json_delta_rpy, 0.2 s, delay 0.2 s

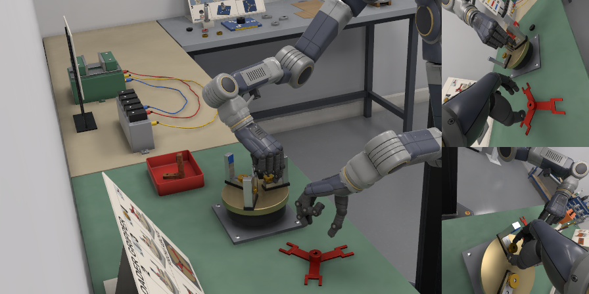R 458 109 959, 0 1 -100, -65 76 1, 14, tips 15 26 125, 16 66 126, 7 44 69, -10 41 62, -22 41 56. L 406 316 937, 26 9 -96, -58 81 -8, 46, tips 15 -16 124, 23 -77 125, 6 -77 125, -10 -41 66, -22 -39 59. Base. Camera 785 1346 1673, -15 -88 -44, -97 21 -8

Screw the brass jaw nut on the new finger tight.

{"right": {"grip": 0.07, "thumb": {"thumb_x": -6.4, "thumb_y": 5.0, "thumb_z": 0.1}, "index": {"index_x": 6.4, "index_y": -4.9, "index_z": 0.2}}}
